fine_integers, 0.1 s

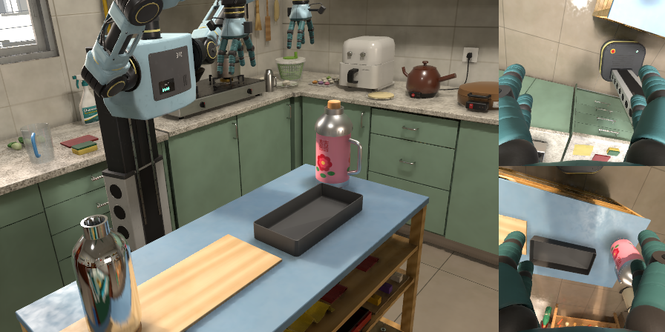R 347 16 416, 0 0 -100, 0 100 0, 112, tips 19 -66 131, 19 66 131, -19 66 131, -19 -66 131. L 378 437 428, 0 0 -100, 0 -100 0, 112, tips 19 66 131, 19 -66 131, -19 -66 131, -19 66 131. Base. Camera 1002 -1111 627, -45 81 -38, 88 47 -5
34738,1569,41571,-8,-31405,25,11170,1858,-6584,13116,1857,6568,13122,-1857,6568,13122,-1857,-6569,13122,37797,43676,42817,31393,2,-7,11170,1856,6611,13103,1857,-6615,13100,-1857,-6616,13100,-1857,6615,13100,0,0,0

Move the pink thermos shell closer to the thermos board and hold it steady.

34798,1626,41564,-18,-31413,12,11170,1858,-6583,13116,1857,6567,13123,-1857,6567,13123,-1857,-6567,13122,37860,43737,42790,31410,8,-19,11170,1856,6611,13103,1857,-6615,13100,-1857,-6616,13100,-1857,6615,13100,-314,-491,337
